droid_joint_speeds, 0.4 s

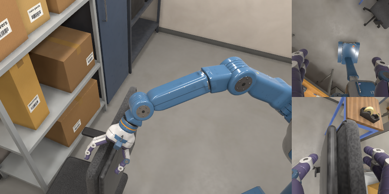R joints 130 9 53 15 -39 15, 821 -276 391, 63 16 -76, 68 -59 44, 94, tips 0 -56 146, 12 55 146, -12 55 146. L joints 155 0 44 0 -110 90, 551 225 623, 0 0 -100, 0 -100 0, 126, tips 0 75 145, 12 -74 147, -12 -74 147. Torso joints 844. Camera 894 182 1188, -29 -62 -73, -92 40 3

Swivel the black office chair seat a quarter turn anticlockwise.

[-0.01, 0.00, 0.01, 0.01, 0.01, 0.00, 0.31, 0.000, 0.003, 0.000, 0.000, -0.005, 0.000, 0.000, -0.006, 0.000, -0.01, 0.00, -0.01, 0.00, 0.00, 0.00, 0.00, 0.000, 0.000, 0.000, 0.000, 0.000, 0.000, 0.000, 0.000, 0.000, 0.000]
